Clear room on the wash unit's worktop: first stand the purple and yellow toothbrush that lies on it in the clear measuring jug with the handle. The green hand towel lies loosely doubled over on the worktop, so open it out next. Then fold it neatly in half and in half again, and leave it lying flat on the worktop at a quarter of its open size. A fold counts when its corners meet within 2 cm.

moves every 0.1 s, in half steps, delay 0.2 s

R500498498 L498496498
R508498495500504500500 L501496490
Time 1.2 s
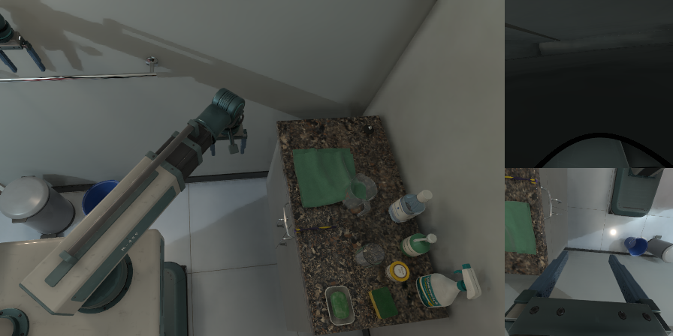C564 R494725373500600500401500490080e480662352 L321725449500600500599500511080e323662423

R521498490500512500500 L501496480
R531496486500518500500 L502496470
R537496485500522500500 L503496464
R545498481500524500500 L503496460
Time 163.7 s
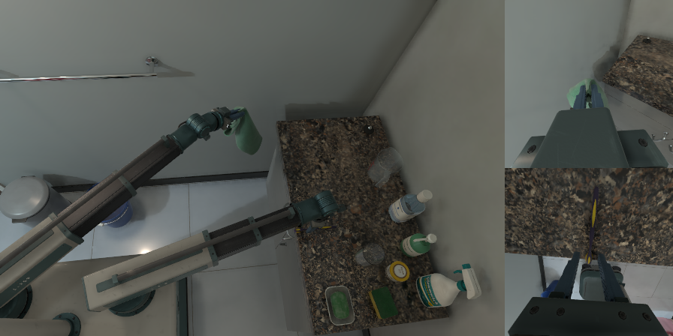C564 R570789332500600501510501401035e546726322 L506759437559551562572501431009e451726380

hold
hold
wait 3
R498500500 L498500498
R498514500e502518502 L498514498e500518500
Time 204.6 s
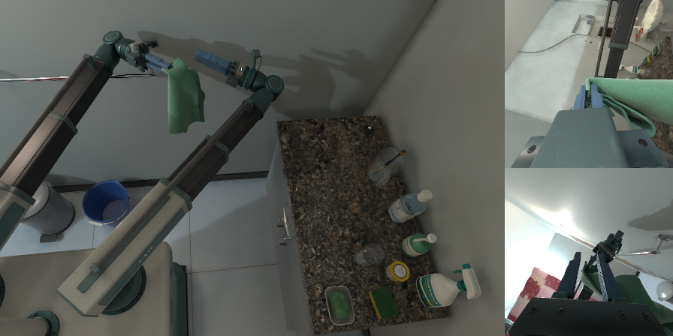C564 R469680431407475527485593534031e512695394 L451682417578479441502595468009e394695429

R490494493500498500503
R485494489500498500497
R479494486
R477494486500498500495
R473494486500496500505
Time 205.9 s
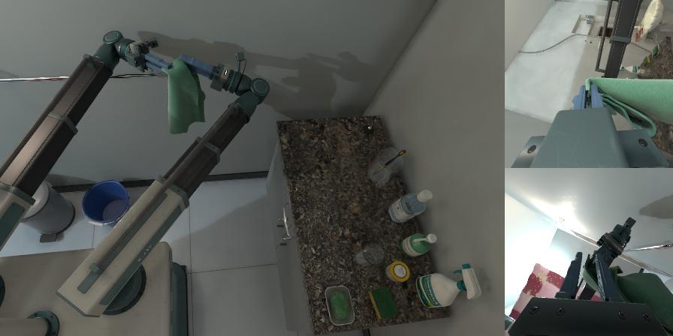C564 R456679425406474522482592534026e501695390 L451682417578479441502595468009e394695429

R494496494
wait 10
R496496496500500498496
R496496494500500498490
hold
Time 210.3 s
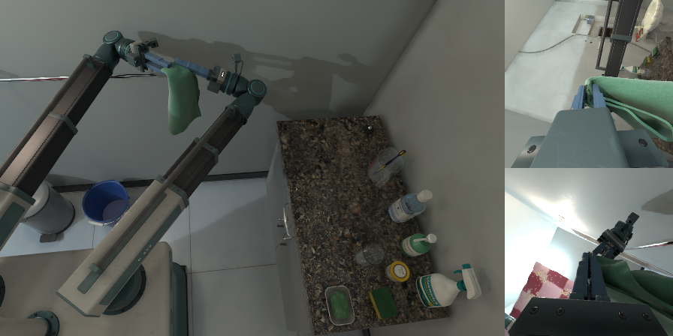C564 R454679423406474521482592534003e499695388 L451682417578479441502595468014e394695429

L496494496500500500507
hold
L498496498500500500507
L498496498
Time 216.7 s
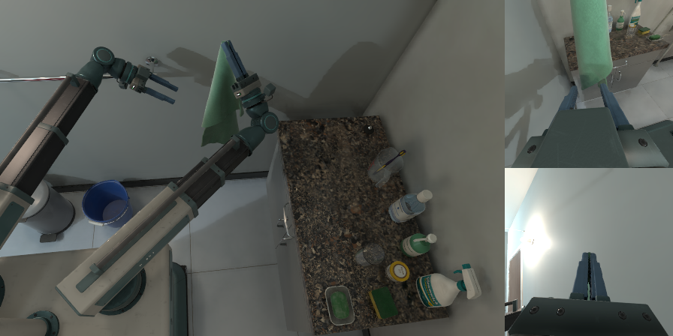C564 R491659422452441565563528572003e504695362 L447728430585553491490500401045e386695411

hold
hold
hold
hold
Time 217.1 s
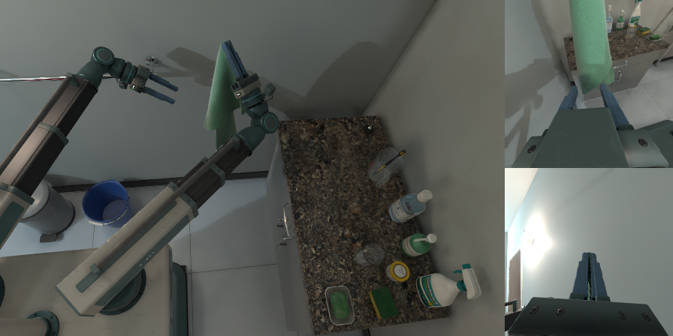C564 R491659422452441565563528572003e504695362 L447728430585553491490500401045e386695411

hold
hold
hold
hold
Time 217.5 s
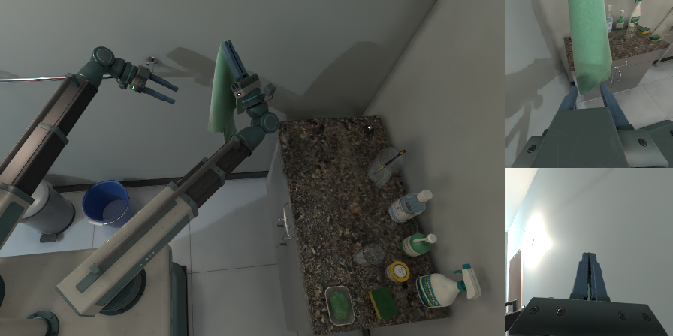C564 R491659422452441565563528572003e504695362 L447728430585553491490500401045e386695411

hold
hold
hold
hold
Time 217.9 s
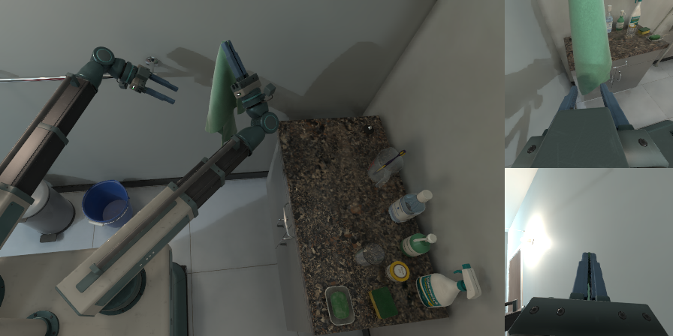C564 R491659422452441565563528572003e504695362 L447728430585553491490500401045e386695411

hold
hold
hold
hold
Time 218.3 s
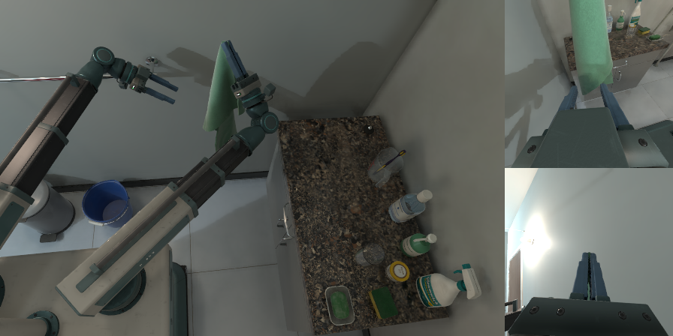C564 R491659422452441565563528572003e504695362 L447728430585553491490500401045e386695411

hold
hold
hold
hold
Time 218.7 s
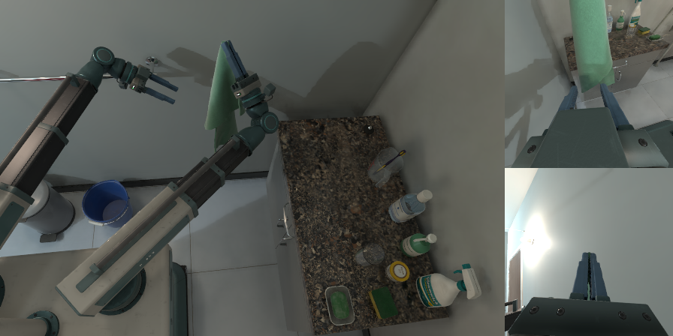C564 R491659422452441565563528572003e504695362 L447728430585553491490500401045e386695411

hold
hold
hold
hold
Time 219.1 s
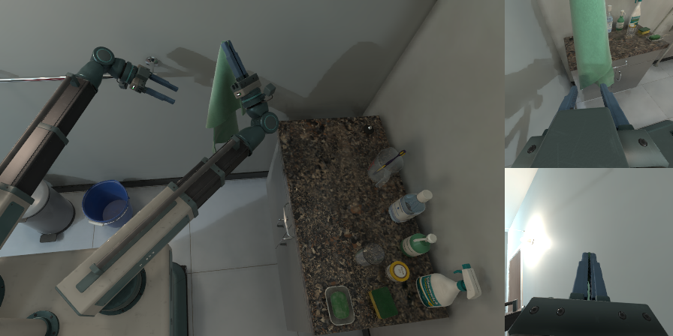C564 R491659422452441565563528572003e504695362 L447728430585553491490500401045e386695411

hold
hold
hold
hold
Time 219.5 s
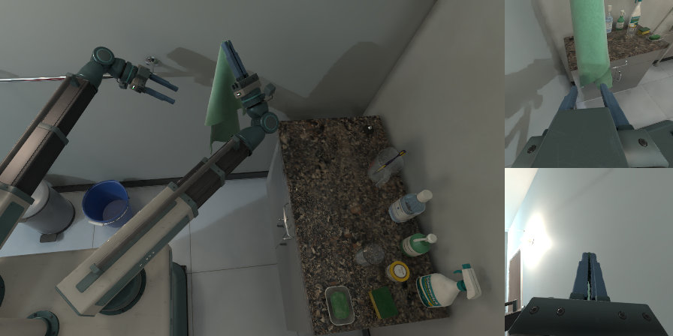C564 R491659422452441565563528572003e504695362 L447728430585553491490500401045e386695411

hold
hold
hold
hold
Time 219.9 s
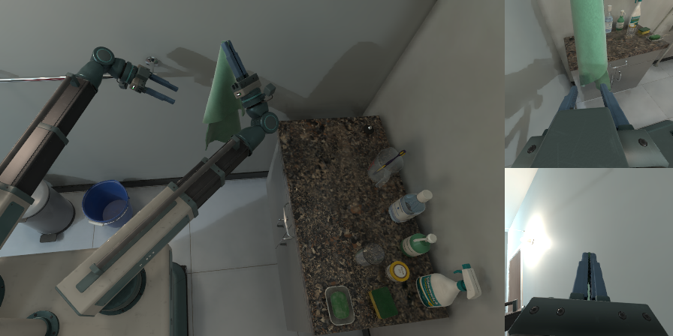C564 R491659422452441565563528572003e504695362 L447728430585553491490500401045e386695411

hold
hold
hold
hold
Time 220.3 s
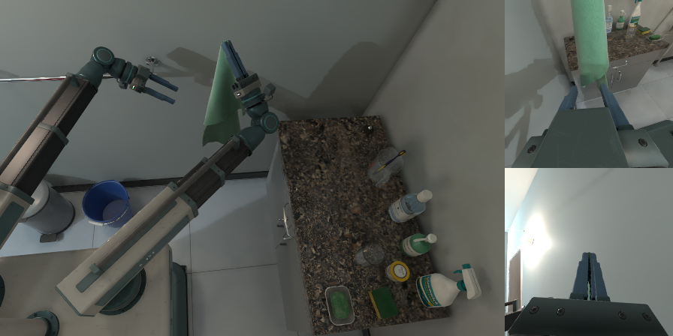C564 R491659422452441565563528572003e504695362 L447728430585553491490500401045e386695411

hold
hold
hold
hold
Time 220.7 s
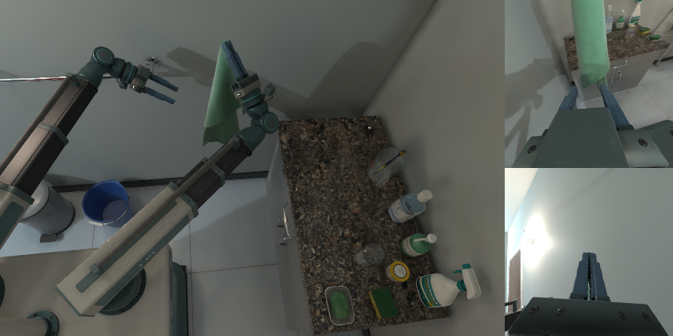C564 R491659422452441565563528572003e504695362 L447728430585553491490500401045e386695411

hold
hold
hold
hold
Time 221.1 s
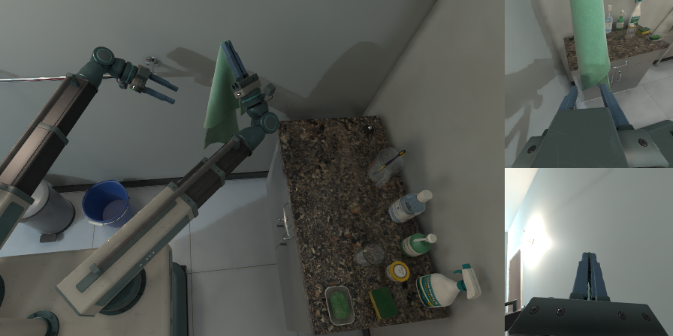C564 R491659422452441565563528572003e504695362 L447728430585553491490500401045e386695411

hold
hold
hold
hold
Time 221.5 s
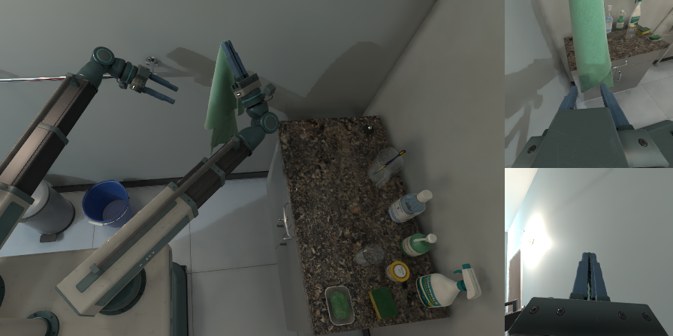C564 R491659422452441565563528572003e504695362 L447728430585553491490500401045e386695411

hold
hold
hold
hold
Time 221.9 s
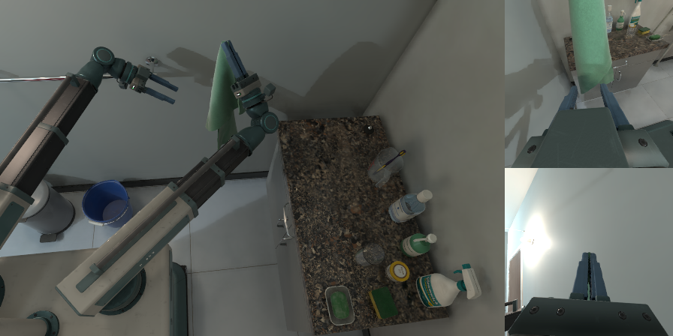C564 R491659422452441565563528572003e504695362 L447728430585553491490500401045e386695411

hold
hold
hold
hold
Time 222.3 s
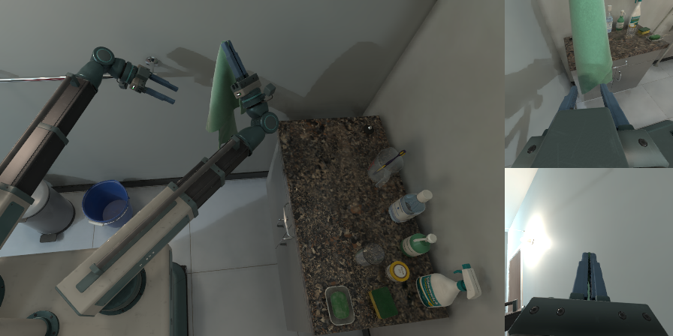C564 R491659422452441565563528572003e504695362 L447728430585553491490500401045e386695411

hold
hold
hold
hold
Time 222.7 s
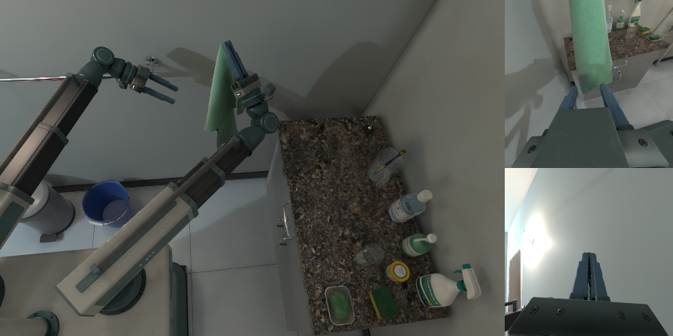C564 R491659422452441565563528572003e504695362 L447728430585553491490500401045e386695411

hold
hold
hold
hold
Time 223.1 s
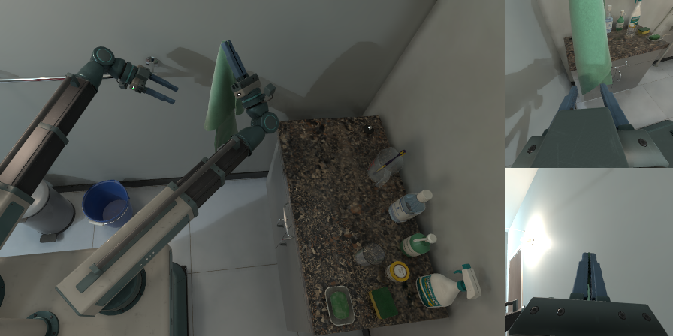C564 R491659422452441565563528572003e504695362 L447728430585553491490500401045e386695411

hold
hold
hold
hold
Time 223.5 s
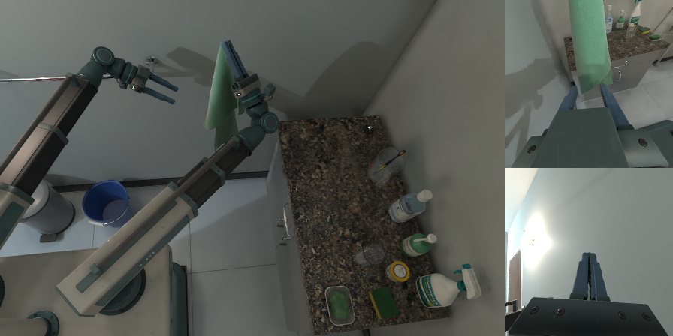C564 R491659422452441565563528572003e504695362 L447728430585553491490500401045e386695411

hold
hold
hold
hold
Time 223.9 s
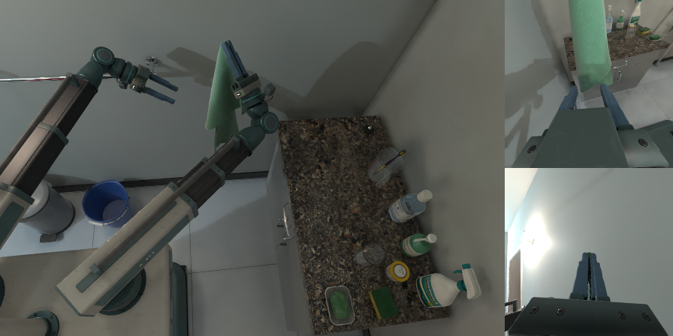C564 R491659422452441565563528572003e504695362 L447728430585553491490500401045e386695411

hold
hold
hold
hold
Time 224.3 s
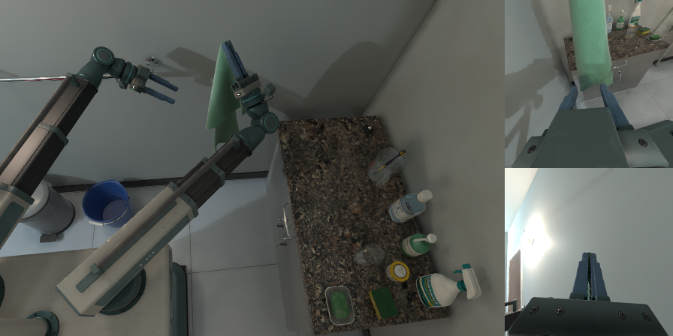C564 R491659422452441565563528572003e504695362 L447728430585553491490500401045e386695411

hold
hold
hold
hold
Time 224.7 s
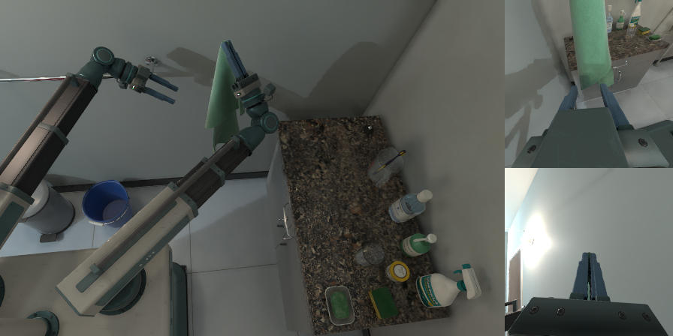C564 R491659422452441565563528572003e504695362 L447728430585553491490500401045e386695411

hold
hold
hold
hold
